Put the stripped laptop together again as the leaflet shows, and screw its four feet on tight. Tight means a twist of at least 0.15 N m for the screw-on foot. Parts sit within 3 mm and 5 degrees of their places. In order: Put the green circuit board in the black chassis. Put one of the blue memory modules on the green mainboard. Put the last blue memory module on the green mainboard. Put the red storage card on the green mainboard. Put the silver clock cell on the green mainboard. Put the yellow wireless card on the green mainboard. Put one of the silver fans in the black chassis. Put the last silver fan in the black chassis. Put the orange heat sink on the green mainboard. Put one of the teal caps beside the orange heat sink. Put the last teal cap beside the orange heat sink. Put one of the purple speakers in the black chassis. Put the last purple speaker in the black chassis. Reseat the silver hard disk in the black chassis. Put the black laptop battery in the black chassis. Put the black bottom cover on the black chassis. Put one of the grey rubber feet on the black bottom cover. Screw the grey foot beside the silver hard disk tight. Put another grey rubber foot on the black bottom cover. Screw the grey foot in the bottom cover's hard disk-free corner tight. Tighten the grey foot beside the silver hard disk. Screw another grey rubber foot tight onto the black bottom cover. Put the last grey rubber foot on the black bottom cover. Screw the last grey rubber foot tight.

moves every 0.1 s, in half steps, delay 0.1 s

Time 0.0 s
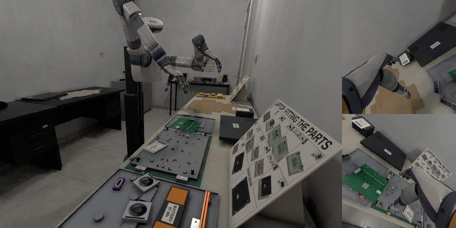C517 R506538478500600500594500467096t515488623i521606624m504606625r487607622l472604602e434428505 L569513549500600500406500533096t515512623i521394624m504394625r487393622l472396602e559503630

hold
B500498500
B500493500
B500486500
B500478500
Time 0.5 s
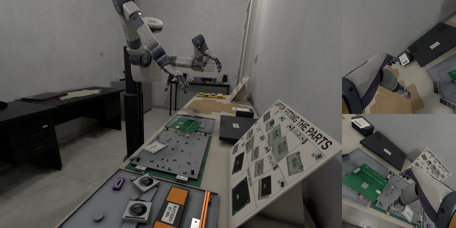C517 R506538476500600500594500467096t515488623i521606624m504606625r487607622l472604602e433428502 L569513547500600500406500533096t515512623i521394624m504394625r487393622l472396602e558503627

B500471499
B500464499
B500459499
B500453499
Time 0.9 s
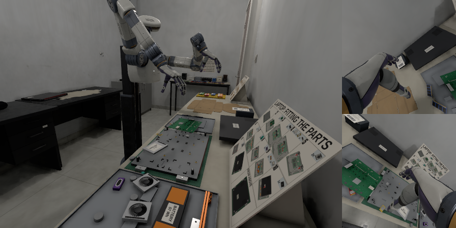C517 R500538462500600500594500467096t515488623i521606624m504606625r487607622l472604602e428428488 L563513532500600500406500533096t515512623i521394624m504394625r487393622l472396602e553503613

B500447499
B500443499
B501440499
B501435499
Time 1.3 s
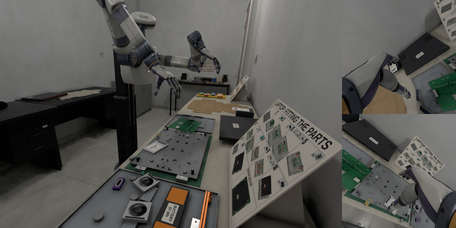C517 R492538439500600500594500466096t515488623i521606624m504606625r487607622l472604602e420428465 L555513509500600500406500534096t515512623i521394624m504394625r487393622l472396602e545503590

B500432499
B500429499
B501427499
B501427499
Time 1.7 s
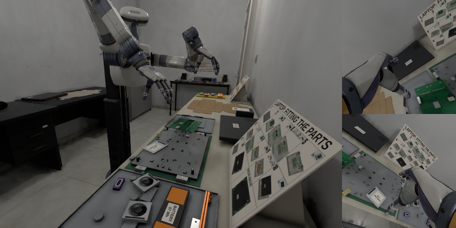C517 R481538410500600500594500466096t515488623i521606624m504606625r487607622l472604602e409428437 L545513480500600500406500534096t515512623i521394624m504394625r487393622l472396602e535503561

B500427498
B501427498
B501428499
B501430499
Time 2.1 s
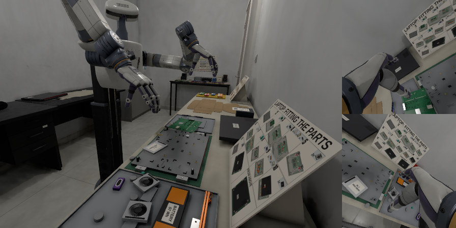C517 R471538380500600500594500466096t515488623i521606624m504606625r487607622l472604602e398428407 L534513450500600500406500534096t515512623i521394624m504394625r487393622l472396602e525503531

B501434499
B501437499
B501441499
B501447499
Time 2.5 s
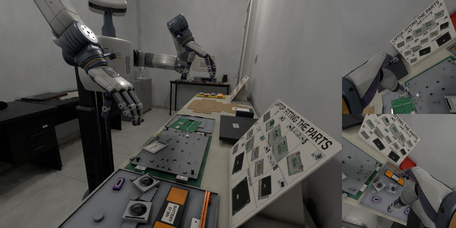C517 R461539354500600500594500465096t515488623i521606624m504606625r487607622l472604602e389428382 L525513423500600500406500534096t515512623i521394624m504394625r487393622l472396602e516503505

B501451499
B500456499
B500462499
B501469500
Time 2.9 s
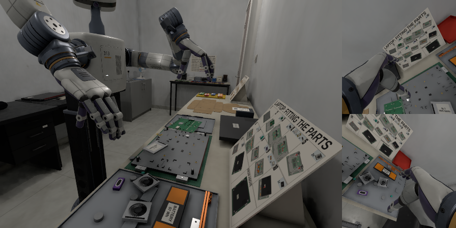C517 R454539335500600500594500465096t515488623i521606624m504606625r487607622l472604602e382428363 L518513405500600500406500535096t515512623i521394624m504394625r487393622l472396602e509503486

B501476500
B500483500
B500490499
hold
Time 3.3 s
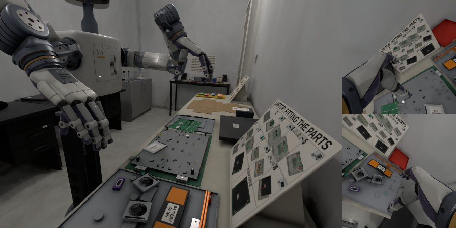C517 R451539328500600500594500465096t515488623i521606624m504606625r487607622l472604602e379428356 L516514397500600500406500535096t515512623i521394624m504394625r487393622l472396602e507503479

hold
hold
hold
hold
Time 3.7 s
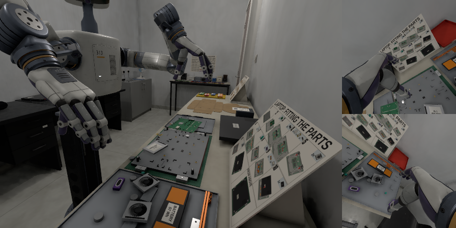C517 R451538328500600500594500465096t515488623i521606624m504606625r487607622l472604602e379428356 L516513398500600500406500535096t515512623i521394624m504394625r487393622l472396602e507503479

hold
hold
hold
L509512489501496496500e500488497
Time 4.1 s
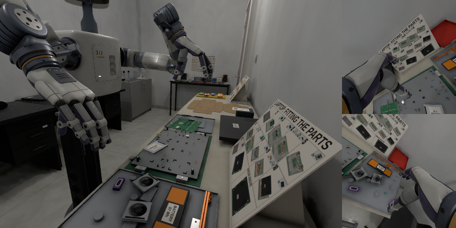C517 R451538328500600500594500465096t515488623i521606624m504606625r487607622l472604602e379428356 L516513397500600500406500535096t515512623i521394624m504394625r487393622l472396602e507503479

L519528477505494491500e498476490
L528542464510490485500e494464482
L533552457510488482500e489462473
L537558453510486479500e480466459
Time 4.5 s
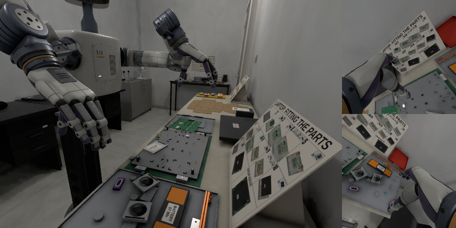C517 R451539328500600500594500465096t515488623i521606624m504606625r487607622l472604602e379428356 L521522391509599506404507529096t515512623i521394624m504394625r487393622l472396602e505497475

L540556450510486479500e471478447
L540556450510486479500
L543554450510486479500
L544556451510486479500
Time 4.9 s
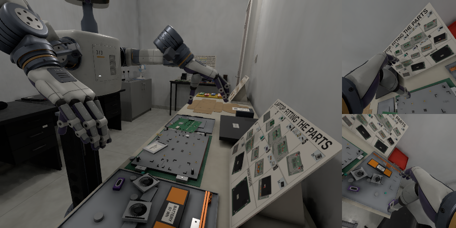C517 R451538328500600500594500465096t515488623i521606624m504606625r487607622l472604602e379428356 L531533381522596516404519520096t515512623i521394624m504394625r487393622l472396602e498496462

L542550454510486479500
L529534469507490485500
L513516485
hold
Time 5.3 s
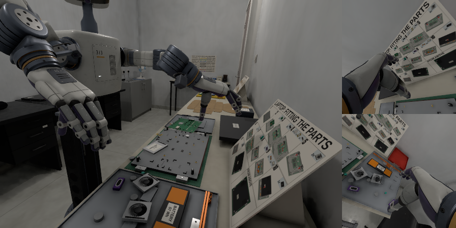C517 R451539328500600500594500465096t515488623i521606624m504606625r487607622l472604602e379428356 L538540375530593523405527514096t515512623i521394624m504394625r487393622l472396602e488499450

hold
hold
hold
hold
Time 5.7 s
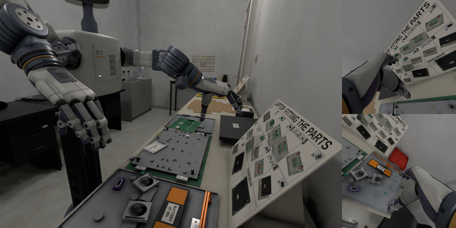C517 R451538328500600500594500465096t515488623i521606624m504606625r487607622l472604602e379428356 L538540375530593523405527514096t515512623i521394624m504394625r487393622l472396602e488499450

hold
L511506509501498496500
L524512521502496494500
L538520532504494493500
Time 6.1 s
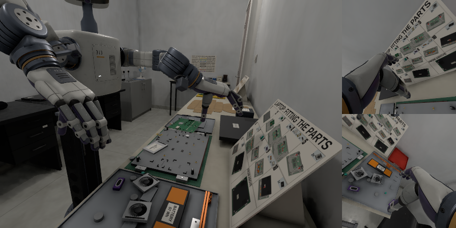C517 R451538328500600500594500465096t515488623i521606624m504606625r487607622l472604602e379428356 L540542377532592524405530513096t515512623i521394624m504394625r487393622l472396602e489500451

L547524540505492491500
L549528544506492490500
L548528543506492490500
L543528539506494490500
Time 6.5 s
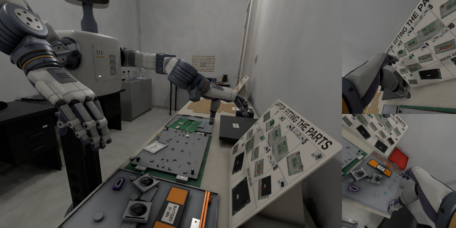C517 R451538328500600500594500465096t515488623i521606624m504606625r487607622l472604602e379428356 L550547386537588529407536509096t515512623i521394624m504394625r487393622l472396602e492504455

L538524532505494491500
L527518523504496493500
L521514515502496494500
L511506509
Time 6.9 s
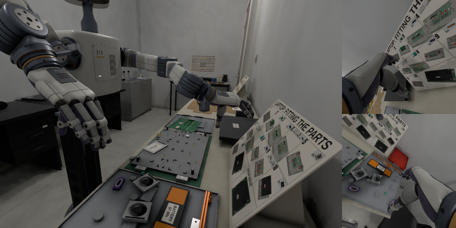C517 R451538328500600500594500465096t515488623i521606624m504606625r487607622l472604602e379428356 L557551391540585533409540507096t515512623i521394624m504394625r487393622l472396602e493507457

hold
L500498500
hold
hold
R500492500e502492501 L500492500e500496500
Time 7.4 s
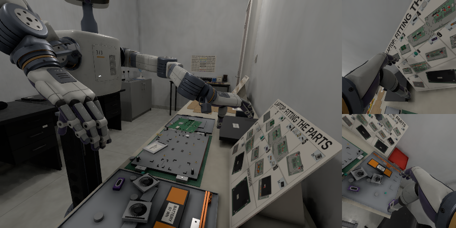C517 R451538328500600500594500465096t515488623i521606624m504606625r487607622l472604602e379428356 L557551392541585534409541507096t515512623i521394624m504394625r487393622l472396602e493507457

R500476500e502476501 L500478500e500482500
R500460500e500462500 L500462500e500464500
R500448500e500452506 L499448502e502452501
R499444502e502448513 L500444500e502450501
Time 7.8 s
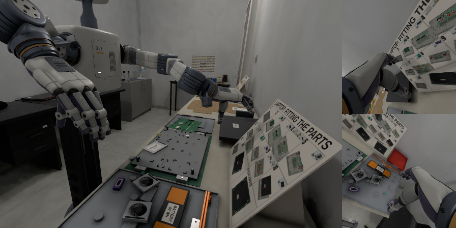C517 R451531328500600500594500465096t515488623i521606624m504606625r487607622l472604602e380420357 L557543392541585534409541507096t515512623i521394624m504394625r487393622l472396602e493500457

R499452502e502452507 L500452500e502454501
R500458500e500458500 L500458500e500458500
R501460498e501458498 L500460500e500458500
R501458498e500458500 L500458500e500458500
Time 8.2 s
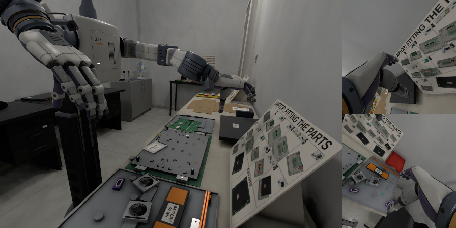C517 R451521328500600500594500465096t515488623i521606624m504606625r487607622l472604602e380410358 L557533392541585534409541507096t515512623i521394624m504394625r487393622l472396602e494491458

R500460500e500460497 L500460500e500460500
R500464500e496462492 L500464500e498460499
R500476500e497474485 L500476500e497468497
R500492500
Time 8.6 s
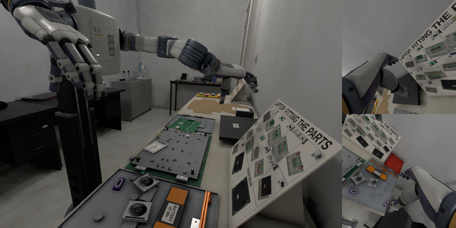C517 R451513328500600500594500465096t515488623i521606624m504606625r487607622l472604602e379403356 L557526392541585534409541507096t515512623i521394624m504394625r487393622l472396602e493483457

hold
hold
hold
hold
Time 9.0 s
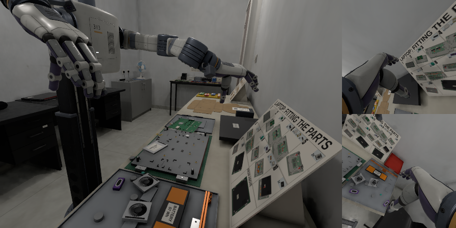C517 R451514328500600500594500465096t515488623i521606624m504606625r487607622l472604602e379403356 L557526391541585534409541507096t515512623i521394624m504394625r487393622l472396602e493483457

hold
Li499500500m500513500r500505501
Li496500500m500539491r500528499l501515506
Li495500500m501556468r501560478l505546502
